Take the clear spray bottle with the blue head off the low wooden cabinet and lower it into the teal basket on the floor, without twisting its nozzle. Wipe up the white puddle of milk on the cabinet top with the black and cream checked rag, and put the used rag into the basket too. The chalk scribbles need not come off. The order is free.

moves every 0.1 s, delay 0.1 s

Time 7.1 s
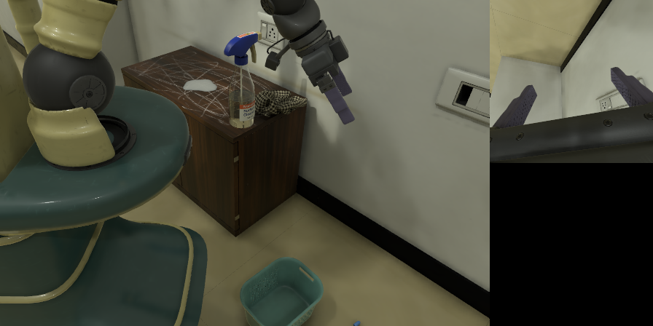C539 R545589400556581483519507598110e474475398

hold
R498499502501502500500
R495497505504505501500
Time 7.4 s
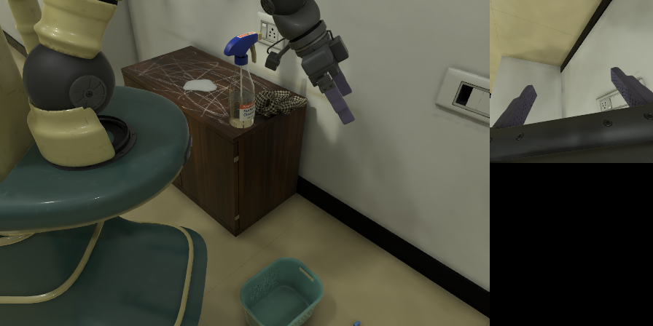C539 R545589400556581483520507598110e474475398

R491495509507509501500
R488494512509512501500
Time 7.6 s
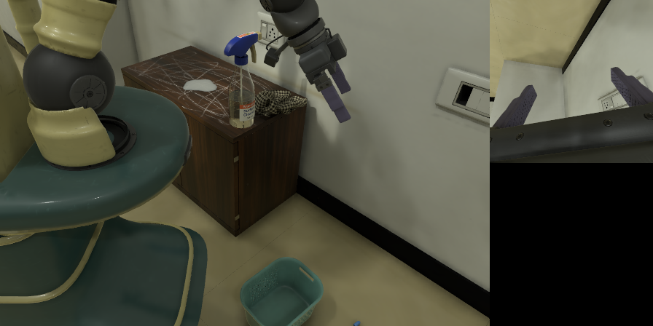C539 R543588402554582484527502596110e472474397

R485494515510514502500
R485493515510515502500
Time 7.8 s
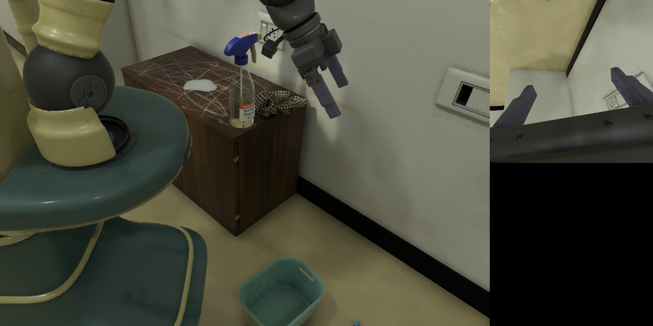C539 R540587406552584484536495593110e470472396

R485493515511515502500
R485493516511515502500
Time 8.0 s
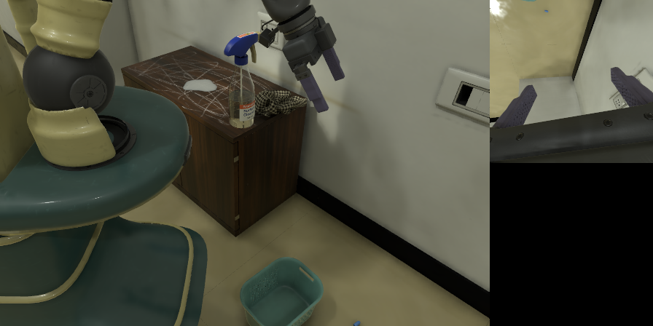C539 R537586408549586485544490589110e469472395

R485493516511515502500
R484493516511516503500
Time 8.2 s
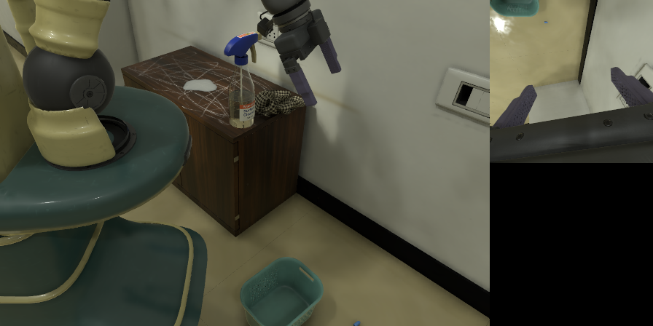C539 R534584412547587487554484583110e467471394

R484493516511516503500
R485493516510515502500
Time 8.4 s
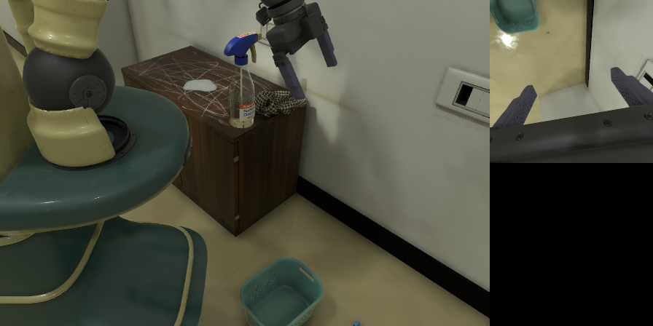C539 R530583415543589488564479574110e466470392

R485493516510515502500
R485493516511515503500
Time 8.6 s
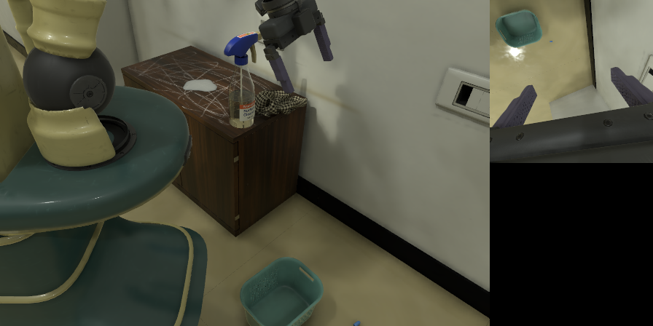C539 R527581418541591490572474564110e464469391

R485493516510516503500
R485493517510516502500
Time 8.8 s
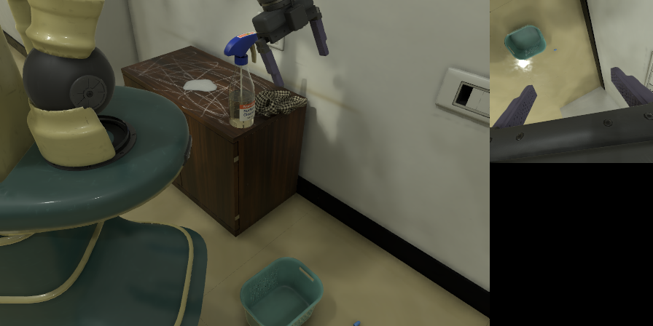C539 R523579423537593494582471550110e462468390

R485493517510516501500
R485492517510516502500
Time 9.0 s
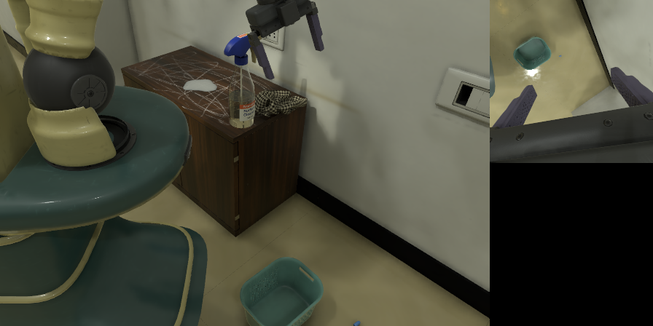C539 R521578425536593496586469541110e461468390

R485492517510515502500
R485492517510515501500
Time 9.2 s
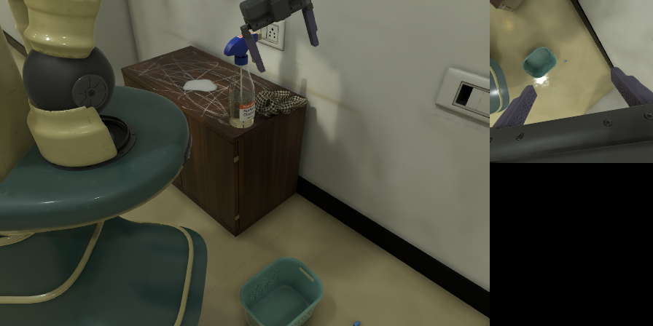C539 R517576430534594499591467525110e458467389

R485493517510516501500
R485493518510516502500
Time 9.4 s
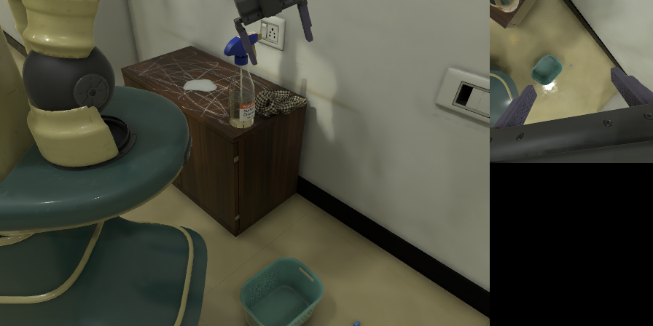C539 R513575434533594502594467511110e456466389

R485493518510516502500
R485492518510516502500
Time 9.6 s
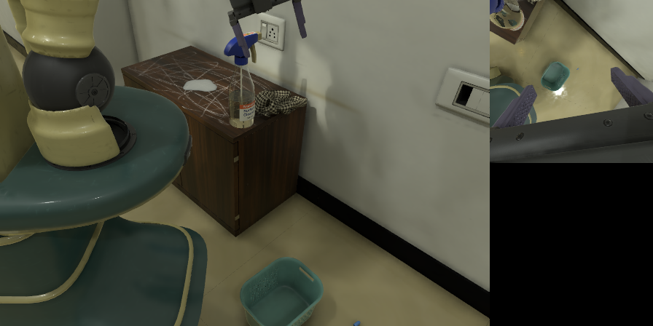C539 R510573437532594505595468497110e454466389

R486493517510516503500
R486494517509516503500
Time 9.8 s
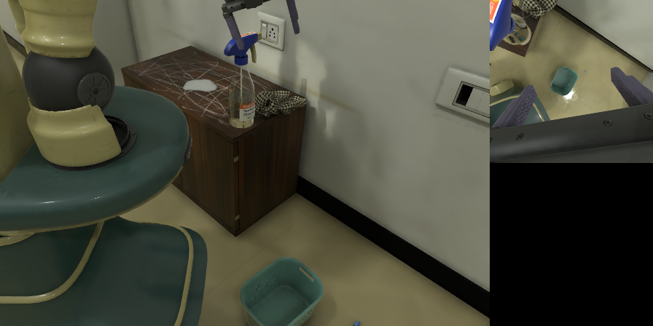C539 R508572440532595507594469487110e454465389

R485495518509516503500
R485495519509516504467
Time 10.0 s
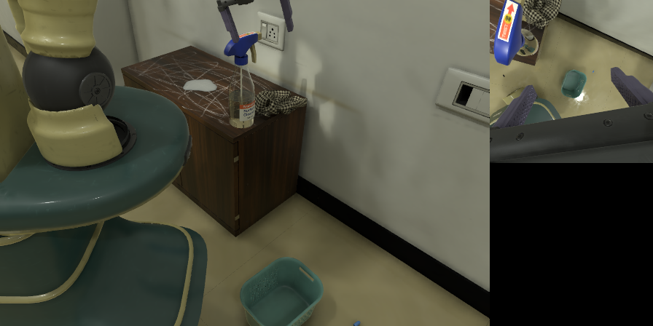C539 R504571444531595510592473473110e452465389

R486496520509516504500
R486497520509516504500
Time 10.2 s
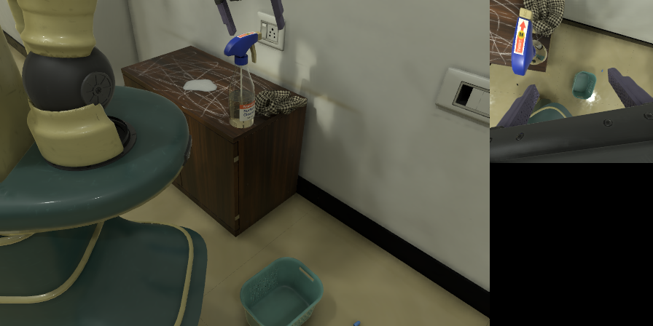C539 R501570448529595512589478460092e451465389

R487498520509516504500
R487499521509516504500
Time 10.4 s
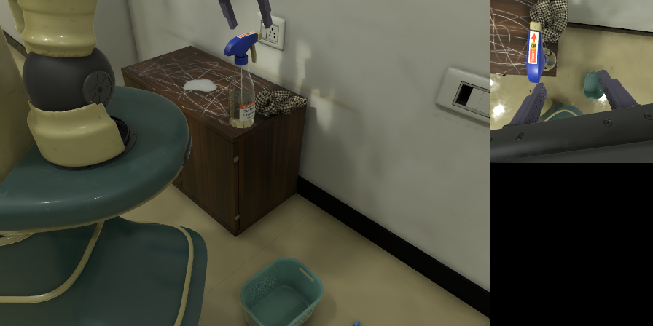C539 R498569452528595515584483449077e451465390

R488502522508516504500
R489503522508516505500
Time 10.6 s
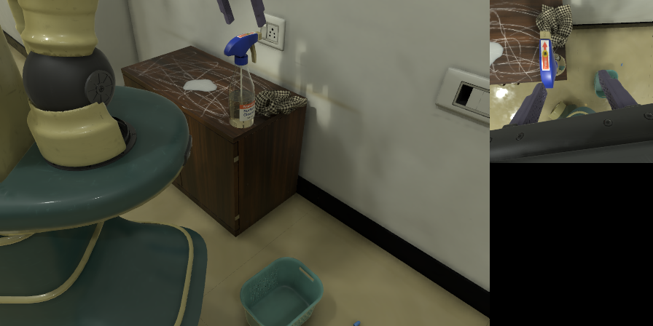C539 R496569457527595518578489438077e450466391

R492505519507513504500
R494508515505509503500
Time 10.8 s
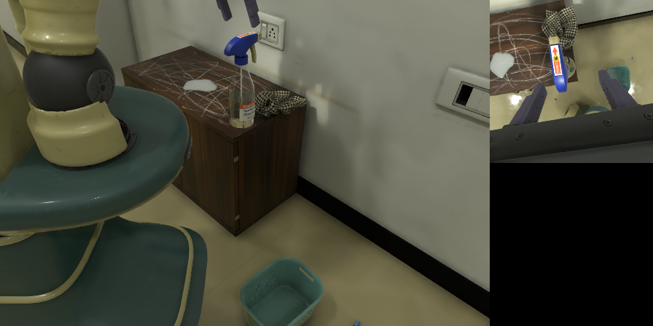C539 R493570462526594520569497427077e450467395

R497508510503506502500
hold
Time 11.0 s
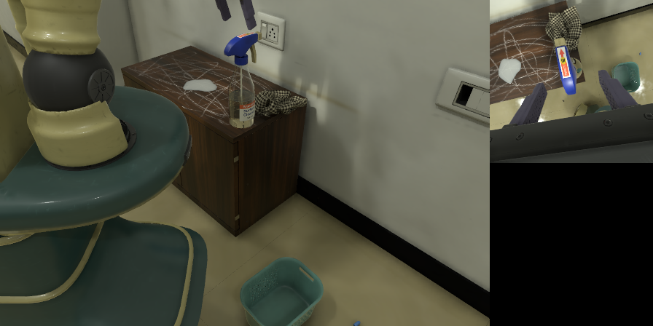C539 R492572465525594521565499424077e450468398

hold
hold
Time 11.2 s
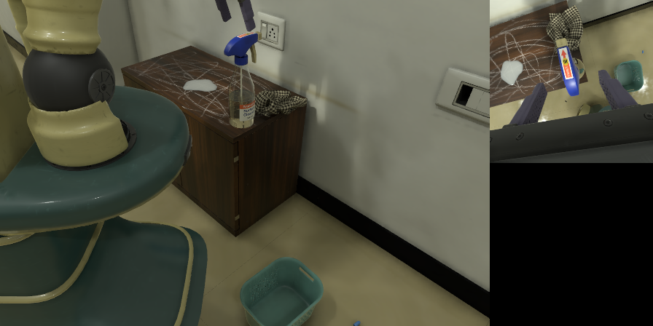C539 R492573465525594521565500424077e450468398

hold
R500511502
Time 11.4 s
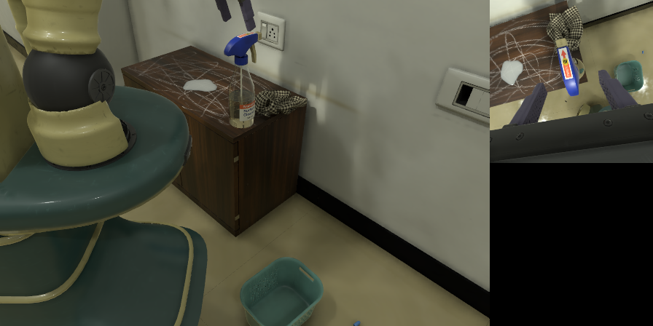C539 R492573465525594521565500424077e450468398

R501524504
R503532506
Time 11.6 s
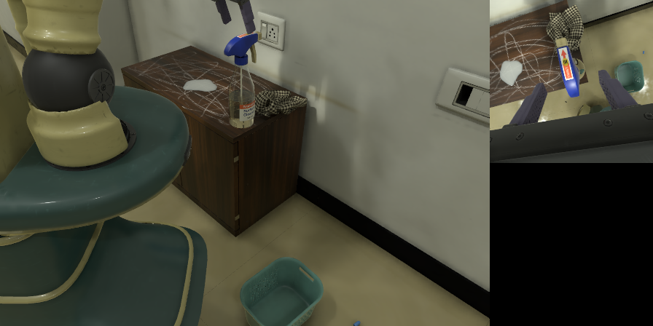C539 R492576466525594521565500424077e451468399

R505532506
R505527506
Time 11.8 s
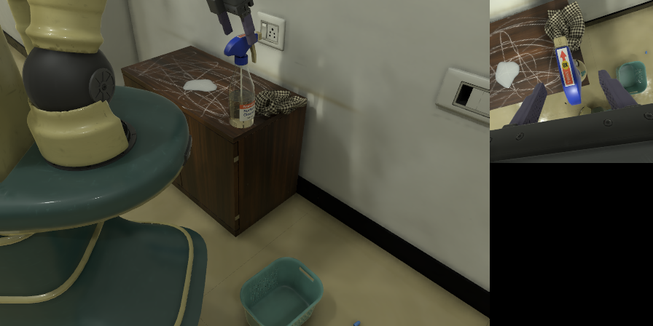C539 R494585467525594521565500424077e454472407

R505520505
R503510502
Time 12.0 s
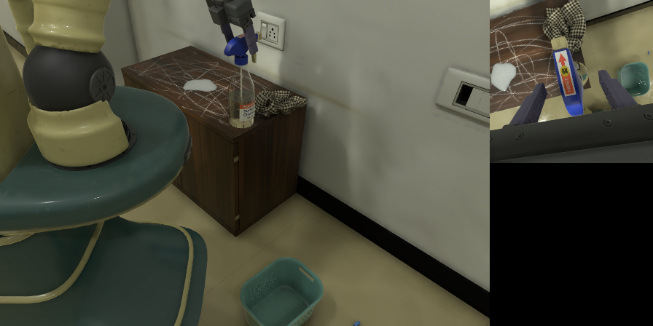C539 R495589468525594521565500424077e455474411

hold
hold
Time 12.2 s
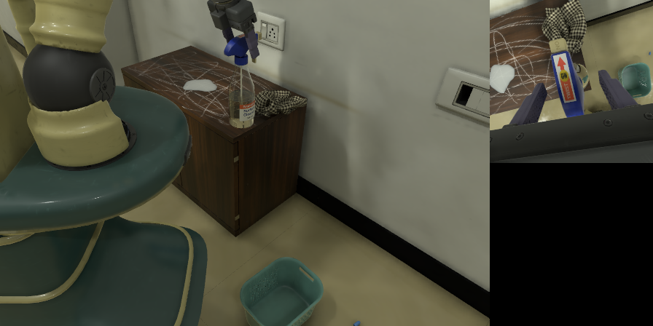C539 R495590468525594521565500424077e455475412

R500499501500500500460
R500500501500500500460
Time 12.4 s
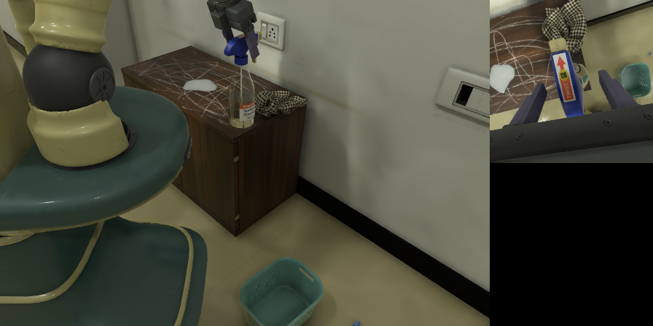C539 R495590468525594521565500424077e455475412

R500501500500500500460
R500501500500500500460
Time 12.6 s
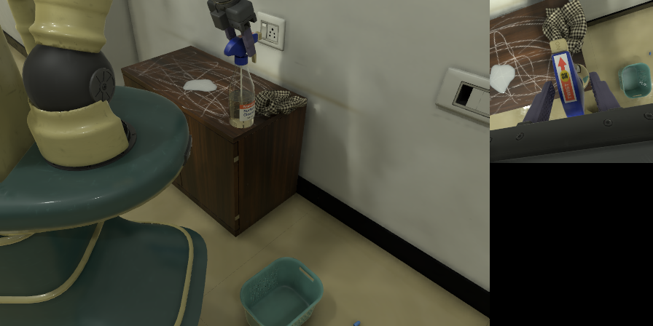C539 R495590469525594521565500424041e455475412

R500500500500500500466
hold
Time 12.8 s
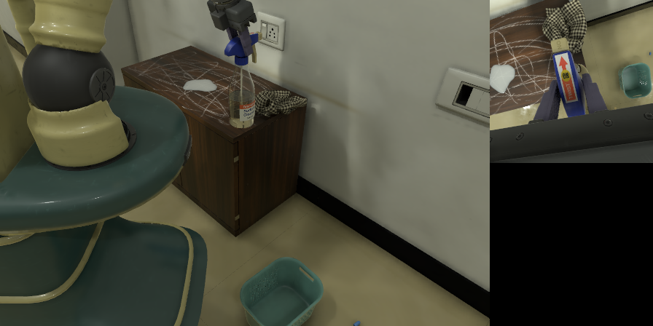C539 R495590469525594521565500424032e455475412

hold
hold
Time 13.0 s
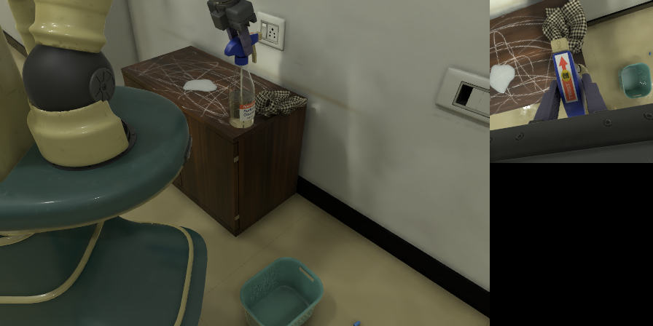C539 R495590469525594521565500424032e455475412

R500491499
R499483498
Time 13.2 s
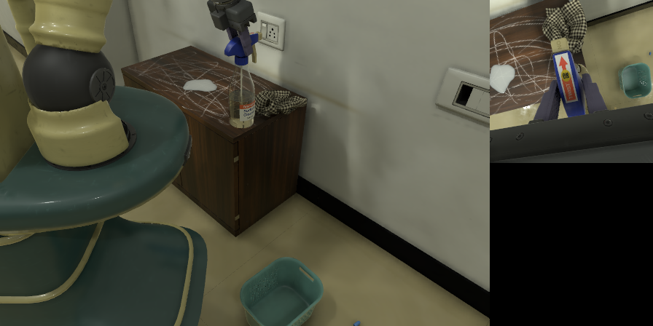C539 R495590469525594521565500424032e455475412

R498475499
R498474498
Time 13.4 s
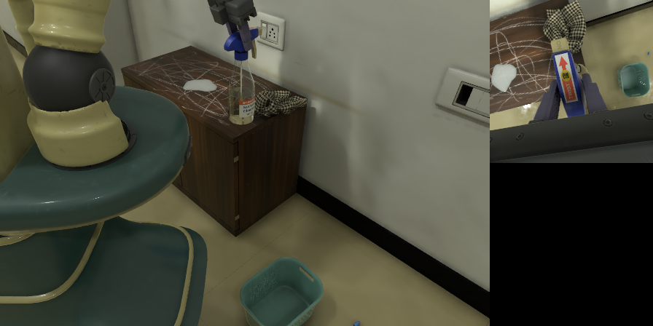C539 R494585468525594521565500424032e454473408

R499482499
hold
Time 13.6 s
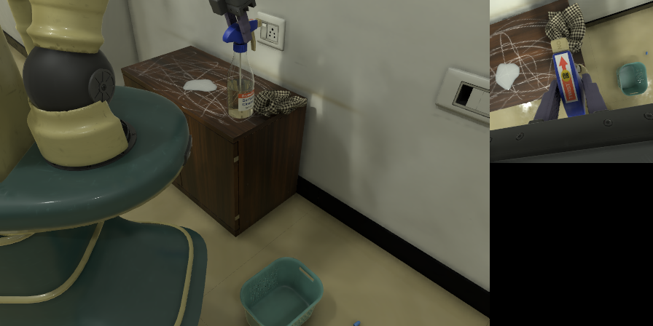C539 R494581468525594521565500424032e454472406

hold
hold
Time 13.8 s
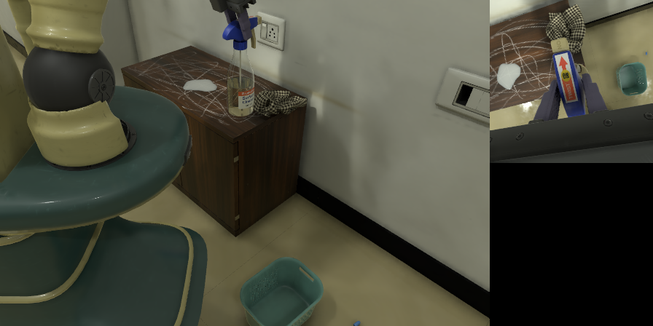C539 R494580468525594521565500424032e453471405

R504499491500503500500
R510499481500506500500
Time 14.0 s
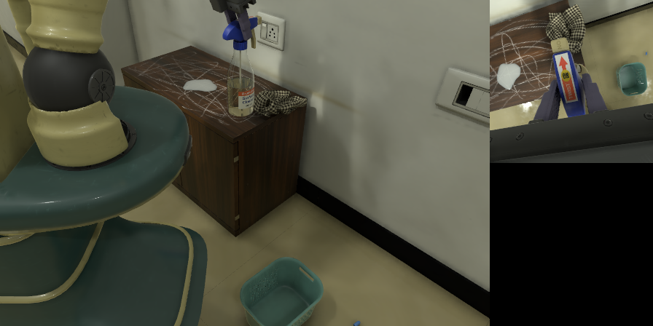C539 R495581467526594521564500423032e453471404

R517500469500509500500
R520504462500512500500
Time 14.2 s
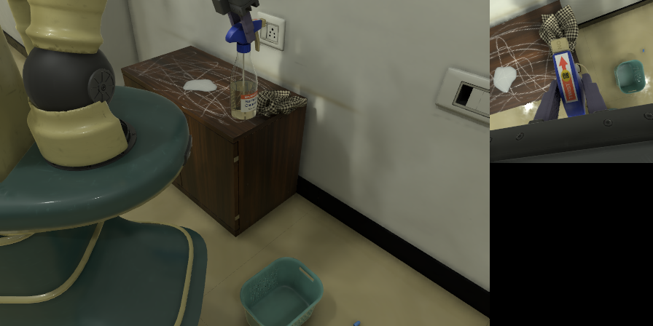C539 R497581463526594520560500420032e454470403

R523511456500514500500
R522518455500514500500
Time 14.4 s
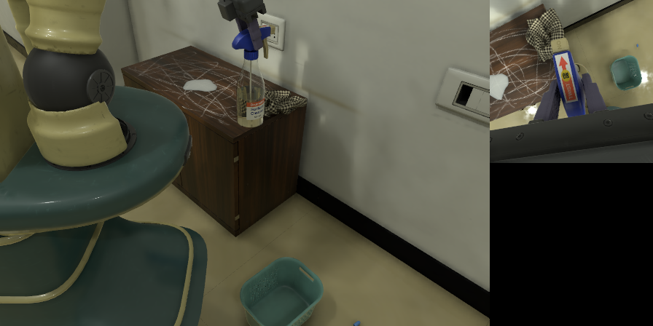C539 R502582454528594518552500415032e454469401

R520526456499514500500
R518532459499514500500
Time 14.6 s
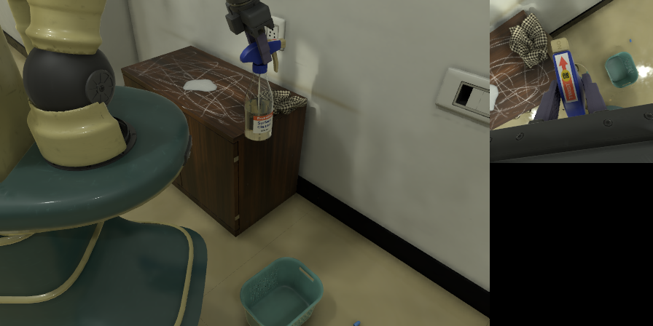C539 R507587444530594515543501410032e456470400

R516537462499514500500
R515538463500514500500
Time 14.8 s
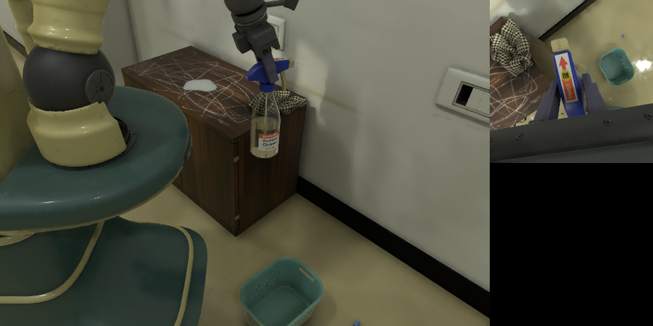C539 R512597434532594511531500405032e460474406

R514539464500514500500
R514539463499513500500
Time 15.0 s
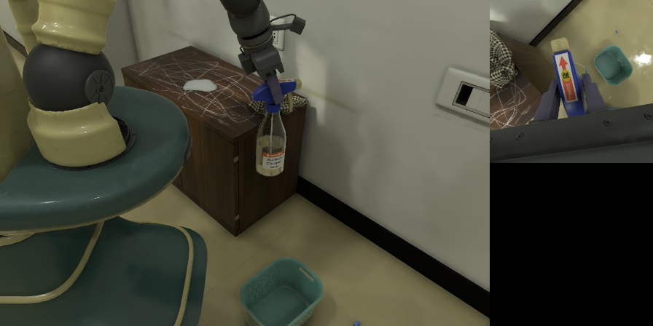C539 R514603428533594509523501403032e463476409

R514539463499513500500
R514538463499513500500
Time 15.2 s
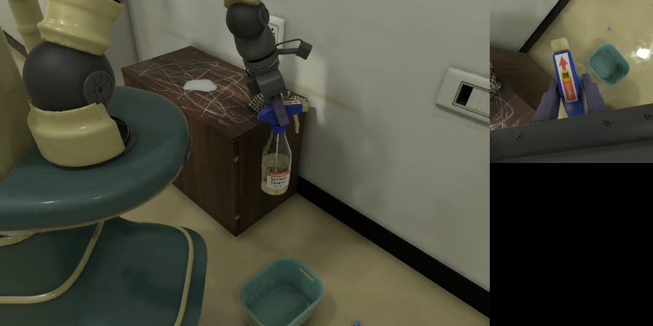C539 R518614419534594504511500401032e473485418

R515539464499514501500
R514540465500513501500
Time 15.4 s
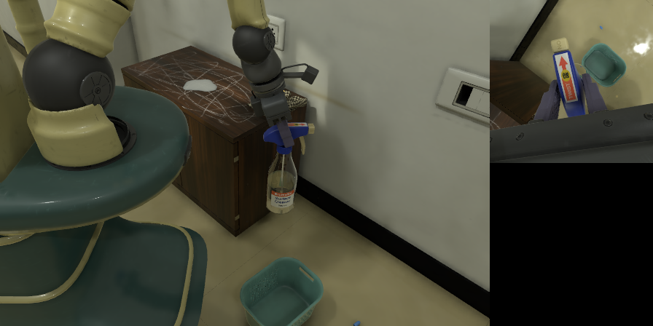C539 R521621412534594501504500400032e477489420

R514540465500513500500
R513539465499513500500
